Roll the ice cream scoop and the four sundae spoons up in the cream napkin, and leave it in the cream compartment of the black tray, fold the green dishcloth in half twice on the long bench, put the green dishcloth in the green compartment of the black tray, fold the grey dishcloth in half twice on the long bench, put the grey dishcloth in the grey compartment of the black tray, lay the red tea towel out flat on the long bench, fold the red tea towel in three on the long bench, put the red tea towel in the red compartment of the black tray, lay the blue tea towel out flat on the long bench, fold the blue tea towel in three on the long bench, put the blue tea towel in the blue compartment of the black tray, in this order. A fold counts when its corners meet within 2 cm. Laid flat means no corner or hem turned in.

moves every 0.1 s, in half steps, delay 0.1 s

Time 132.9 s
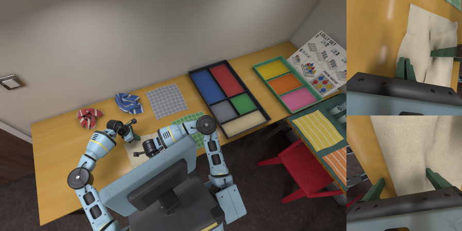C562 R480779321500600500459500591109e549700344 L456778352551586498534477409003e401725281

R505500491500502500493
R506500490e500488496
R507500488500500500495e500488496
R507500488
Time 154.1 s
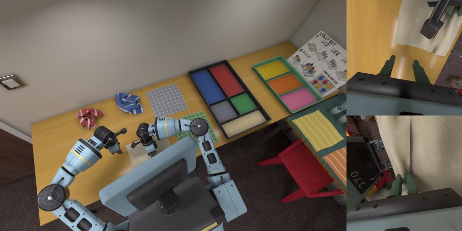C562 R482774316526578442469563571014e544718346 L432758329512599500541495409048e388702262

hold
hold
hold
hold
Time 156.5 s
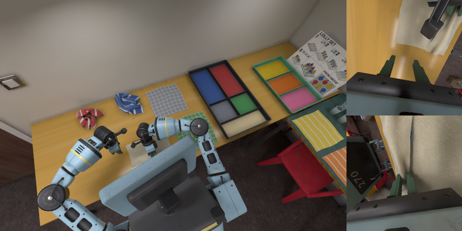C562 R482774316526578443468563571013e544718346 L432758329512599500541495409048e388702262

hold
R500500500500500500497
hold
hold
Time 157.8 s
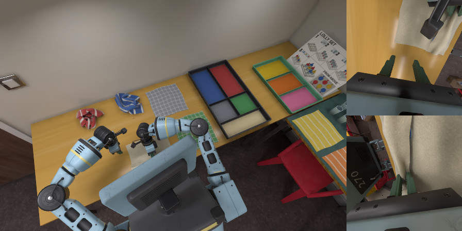C562 R482774316526577442468563571013e544718346 L432758329512599500541495409048e388702262

hold
hold
hold
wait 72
R500500500500500500512
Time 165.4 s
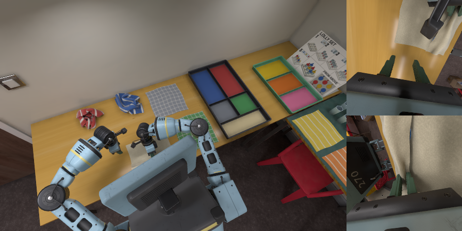C562 R482774316526577442468563571013e544718346 L432758329512599500541495409048e388702262

hold
hold
hold
R500500500500500500511
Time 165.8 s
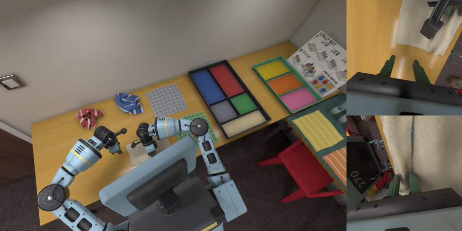C562 R482774316526577442468563571025e544718346 L432758329512599500541495409048e388702262

hold
hold
R498492506504500501500
R494482515509500504505
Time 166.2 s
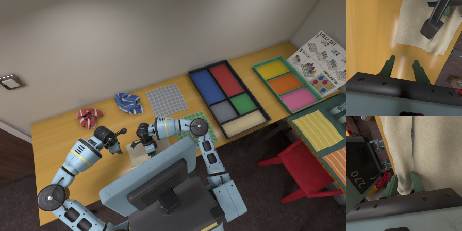C562 R482774316526577442468563571036e544718346 L432758329512599500541495409048e388702262

R490468526514500508500
R487456538520500510500
R495458547525500512500
R505470553527500513500
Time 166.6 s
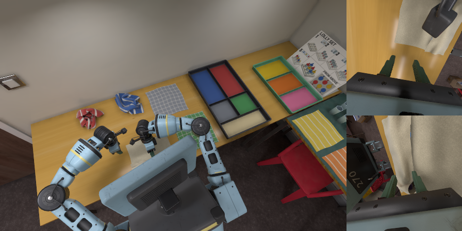C562 R480767322522584451466554577041e545712346 L432758329512599500541495409048e388702262

R516482558529500513500e539464500
R523492563529500513503e545466500
R527494564529500513500 L500500500
R527488562529500513500
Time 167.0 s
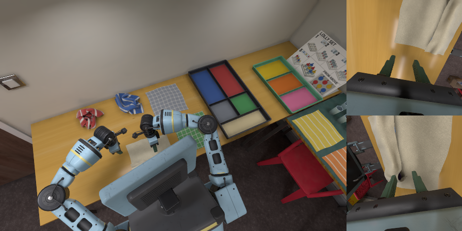C562 R483763334513594470461533586044e553704345 L432758329512599500541495409048e388702262

R526488561530500512500
R526490561528500511500
R521494551524500511500
R515494538519500507500
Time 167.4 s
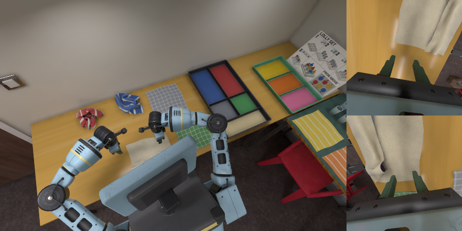C562 R489761348504600491459510591044e563700345 L432758329512599500541495409048e388702262

R507496520511500504500
R502500507
hold
R500500500
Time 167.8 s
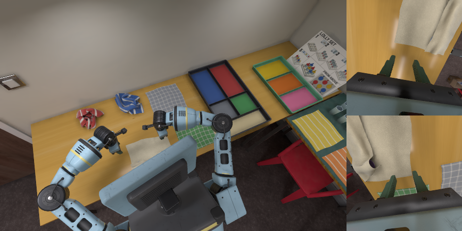C562 R491760353499600500459500591044e568699345 L432758329512599500541495409048e388702262

hold
hold
hold
hold
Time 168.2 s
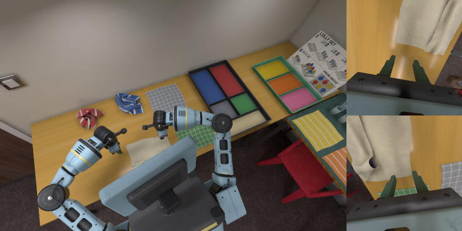C562 R491760353500600500459500591044e568699345 L432758329512599500541495409048e388702262

hold
hold
hold
hold
hold
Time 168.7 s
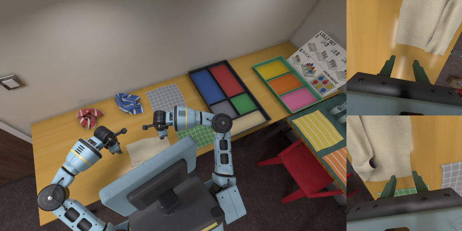C562 R491760353500600500459500591044e568699345 L432758329512599500541495409048e388702262

hold
hold
hold
hold
hold
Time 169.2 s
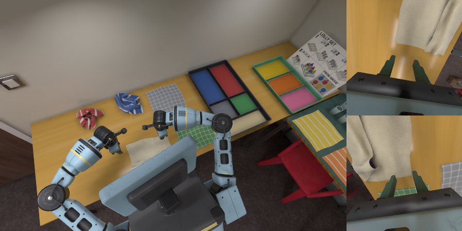C562 R491760353500600500459500591044e568699345 L432758329512599500541495409048e388702262

hold
hold
hold
hold
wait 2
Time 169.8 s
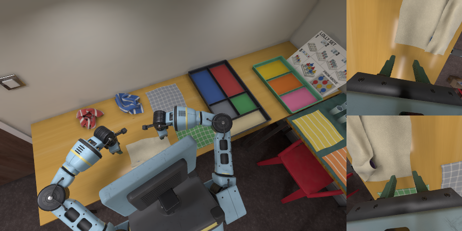C562 R491760353500600500459500591044e568699345 L432758329512599500541495409048e388702262

hold
hold
hold
hold
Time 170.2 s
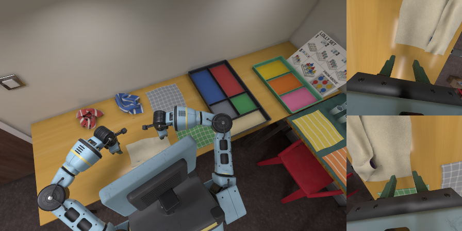C562 R491760353500600500459500591044e568699345 L432758329512599500541495409048e388702262

hold
hold
hold
hold
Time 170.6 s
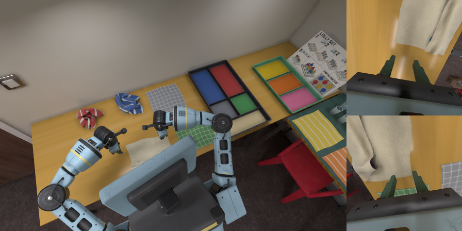C562 R491760353500600500459500591044e568699345 L432758329512599500541495409048e388702262

hold
hold
hold
hold
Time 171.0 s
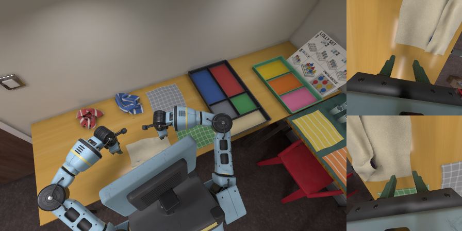C562 R491760353500600500459500591044e568699345 L432758329512599500541495409048e388702262

hold
hold
hold
hold
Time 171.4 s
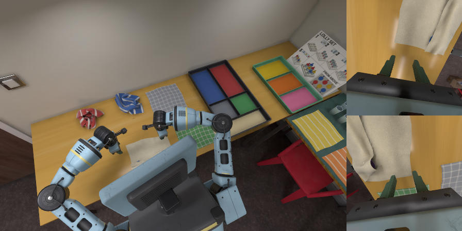C562 R491760353500600500459500591044e568699345 L432758329512599500541495409048e388702262

hold
hold
hold
hold
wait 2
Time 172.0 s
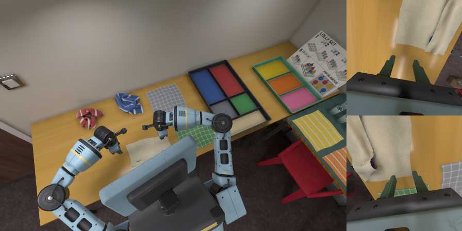C562 R491760353500600500459500591044e568699345 L432758329512599500541495409048e388702262

hold
hold
hold
hold
hold
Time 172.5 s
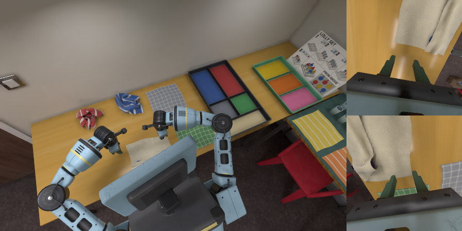C562 R491760353500600500459500591044e568699345 L432758329512599500541495409048e388702262

hold
hold
hold
hold
hold
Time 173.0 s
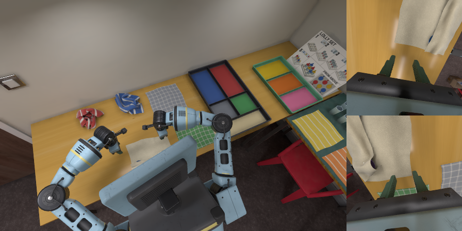C562 R491760353500600500459500591044e568699345 L432758329512599500541495409048e388702262

hold
hold
hold
hold
hold
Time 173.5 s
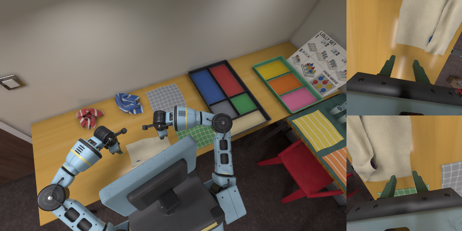C562 R491760353500600500459500591044e568699345 L432758329512599500541495409048e388702262

hold
hold
hold
hold
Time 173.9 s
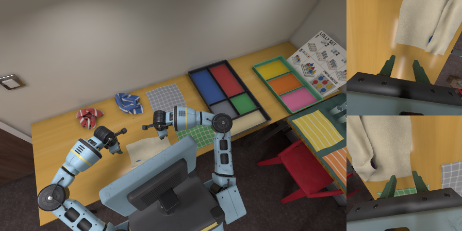C562 R491760353500600500459500591044e568699345 L432758329512599500541495409048e388702262

hold
hold
hold
hold
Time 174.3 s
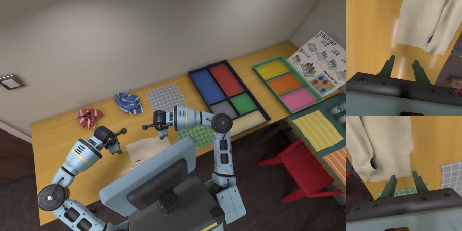C562 R491760353500600500459500591044e568699345 L432758329512599500541495409048e388702262

hold
hold
hold
hold
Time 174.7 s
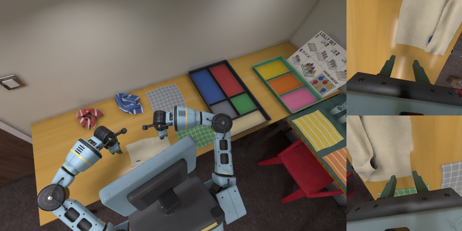C562 R491760353500600500459500591044e568699345 L432758329512599500541495409048e388702262

hold
hold
R501502492500500500506 L501502503500494500505
R502502484500500500517 L503502508499486502500
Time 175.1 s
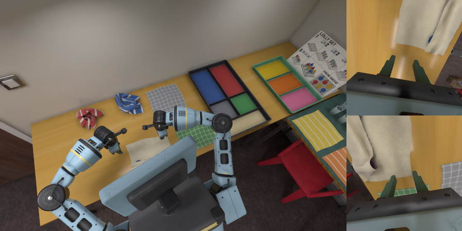C562 R491760353500600500459500591044e568699345 L432758329512599500541495409049e388702262

R500502472 L506504511499476504500
R499504463500500500510 L508504514499470504504
R499504459e498488495 L509504516499468504500
R498504461500500500510 L508502518498466506503
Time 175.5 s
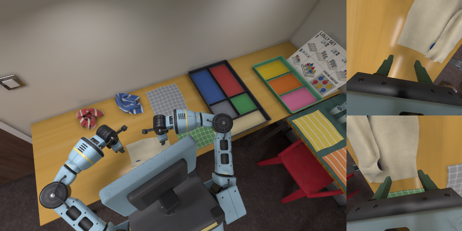C562 R491761346500600500459500591071e568698345 L433759332509600501558495418057e390702264

R498504461 L506502517498466506500e519486516
R496504460500500500511 L507502516499468504504e518484514
R497504458 L509504514499468504500
R498506456498500499510 L509504514498468506503
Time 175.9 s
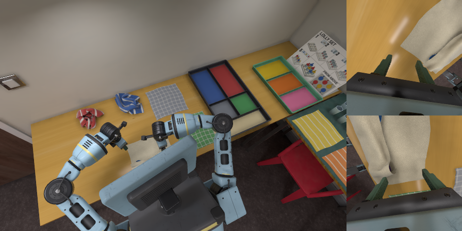C562 R490762337500600500459499591092e567696344 L435759335506600501576496435064e394699267

R501504458 L509504514498468506500
R501504460500500500507 L511502515499466504503
R498504461 L514502514499466504500
R495506464 L517504511499468504500
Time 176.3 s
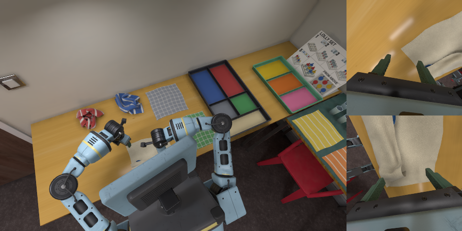C562 R490763328500600500459500591110e565695344 L437760339502600500590498457070e398698271

R494506472 L528508511499468502500
R492506477 L539512511500468500504
R489508479 L544512508500466500500
R488508480 L545510507500466500500
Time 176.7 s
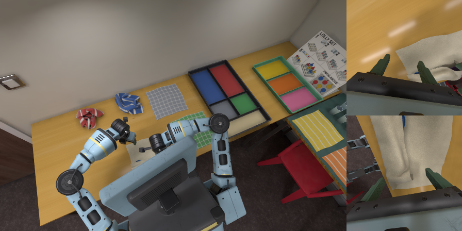C562 R489764322500600500459500591110e562694343 L444762341501600500598499480074e403697275

R488508480 L545508507500468500500
R486508480e479494494 L545508507500468500503e533490519
R486506480 L546510509500466500500e536490518
R486506480 L546510509500466500500
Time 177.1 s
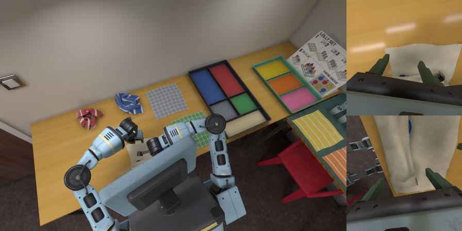C562 R486766318500600500459500591110e558694342 L454764343501600500600499506077e409696279

R486510482 L544512508500468500500
R486512482 L542512508500468500503
R487512484 L538518506500468500500
R489518485 L535526505500472500500
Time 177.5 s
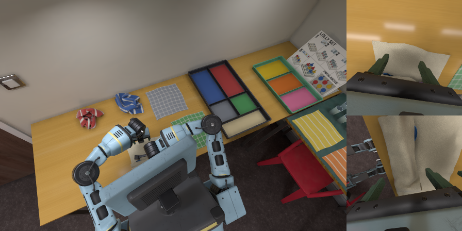C562 R483768314500600500459500591110e553694342 L463767345500600500595500530080e417695284

R492534488 L523538502500482500500
R497550492 L511548498
R497548497 L505544498
R500534500 L503534499
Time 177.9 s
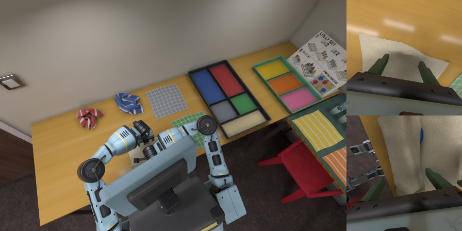C562 R482776311500600500459500591110e549697342 L468775345500600500591500541080e421698287

R500516500
R500504500 L500504500
hold
hold
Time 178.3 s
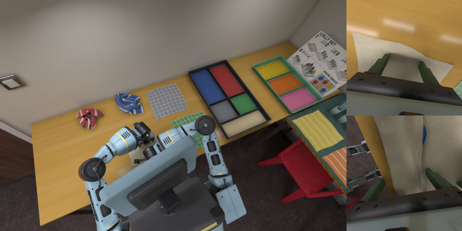C562 R481779311500600500459500591110e548700343 L468778345500600500591500541080e421700288

hold
hold
L500502500
L500504500
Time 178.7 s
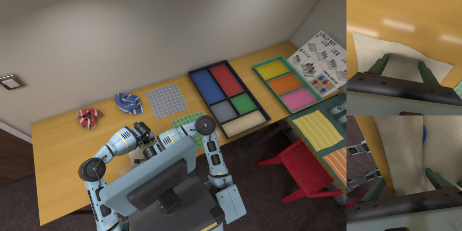C562 R481779311500600500459500591110e548700343 L468779345500600500591500541080e421700288

L500506500
L500506500
L500506500
L499506504
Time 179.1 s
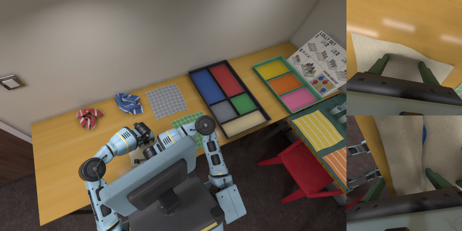C562 R481779311500600500459500591110e548700343 L468780345500600500591500541080e421701288

L497506507
L493506512
L492506516
L491506518
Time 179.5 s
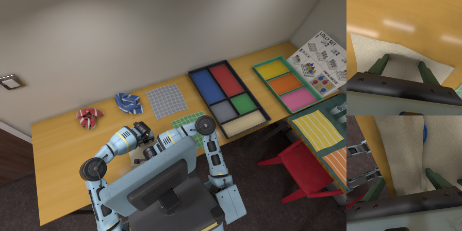C562 R482779311500600500459500591110e548700343 L467780347500600500591500541080e421702288

L493506519
L493506517
L492506516
L491506518
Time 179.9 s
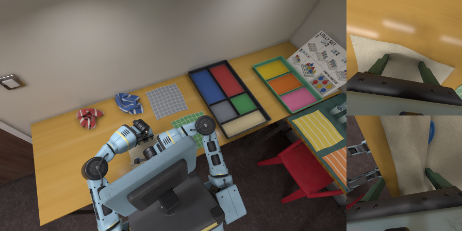C562 R482779311500600500459500591110e548700343 L466780350500600500591500541080e422703289

L491506518
L493506519
L493506517
L495504513
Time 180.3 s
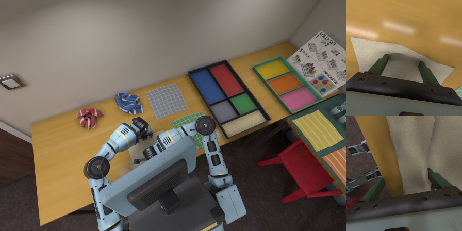C562 R481779311500600500459500591110e548700343 L464780353500600500591500541080e423705291

L495506509
L497506507
hold
hold
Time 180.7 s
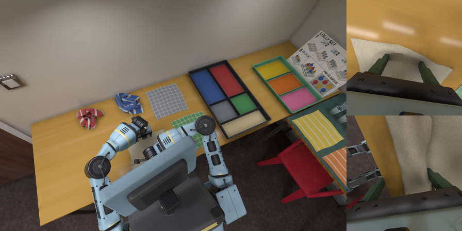C562 R481779311500600500459500591110e548700343 L463780355500600500591500541080e424706291

hold
R500484500e502484494 L499494502
R499466502 L500480500501500498497
R503450510 L494464498501504498503
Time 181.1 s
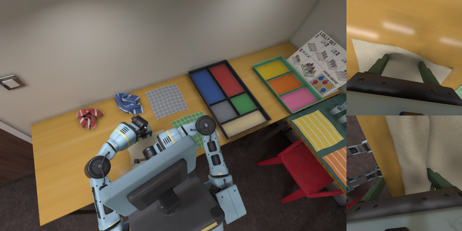C562 R481777311500600500459500591110e548699342 L463779355500600500591500541079e424706291

R507444516500500500497 L489458496500510500497
R512458524 L481466495500520500500
R516478532500500500497 L476480491500530500492
R515488538 L473490492500534500500
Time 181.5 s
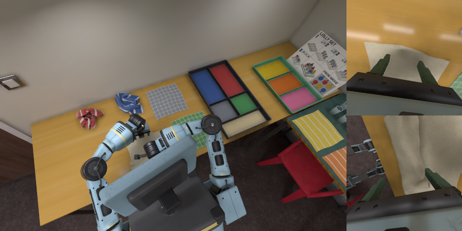C562 R483767315500600500459500591103e553694342 L460772354501600500595499530068e422702289

R516492541500500500497 L471492491500534500495
R519494540 L469494490500534500500
R521496540501500498497 L469492492500536500495
R522498538 L471494491500536500500
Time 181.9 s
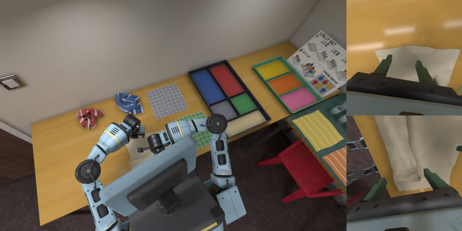C562 R487765324500600500459500591097e560695343 L454770352501600500600499504058e416702286

R522498538500500500497e529502503 L471494491500534500495
R520496538e527502502 L470494488500534500500
R516492536500500500497e523500501 L468494488500536500495
R516494536 L468494488499536502500
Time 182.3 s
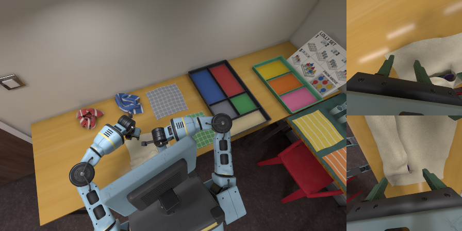C562 R492764332500600500459500591091e566696344 L447768350501600500597499478048e411702283

R519496540500500500497 L470492488499534502494
R519498540 L474494490500534500500
R517498539500500500497 L474496490500534500497e479500483
R509500538 L478500489500536500500e487498490
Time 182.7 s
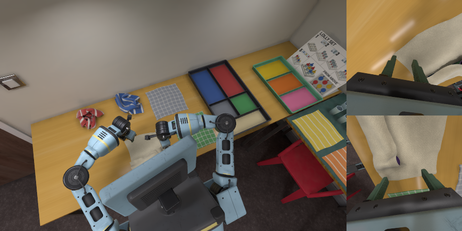C562 R495763341500600500459500591085e571697345 L441767347500600500588500453039e405703280

R504504540500500500497 L486504492500536500500
R493512540 L493510495500534500500
R485520539500500500497 L496512499500534500500
R480524540 L500516500500536500500
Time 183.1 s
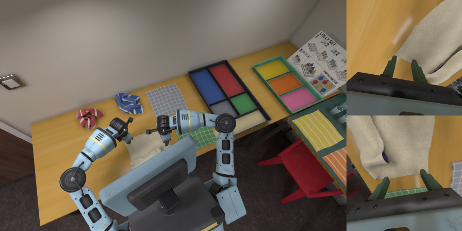C562 R495765349500600499459500591079e572700345 L438768346500600500572500431039e403703278

R480524541503500499497 L504518500500536500500
R478524539 L507518498500534500500
R481524538500500500497 L505516498500534500503
R486518531 L504512500500528500500
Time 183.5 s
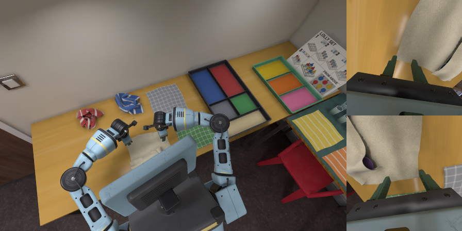C562 R491770358500600500459500591073e567704347 L439772345500600500552500414039e402706278

R489512522500502500497 L502508501500518500495
R494506510 L502504501500510500500
R499502504502500501497 L500502500
Re501492498
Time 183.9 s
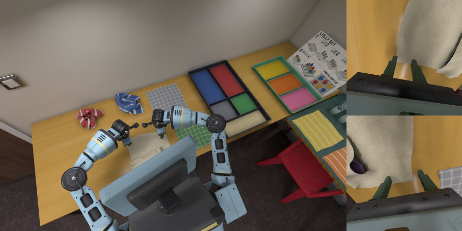C562 R489773362500600500459500591067e563707348 L440773345500600500540500408037e402708279

R500500500500500500497
hold
R500500500500500500497
hold
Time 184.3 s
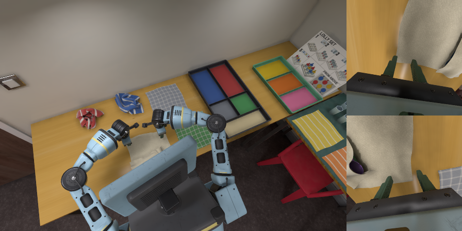C562 R489773362500600500459500591061e563706347 L440774345500600500540500409037e402708279

R500498500500500500497
hold
R500500500500500500497
hold
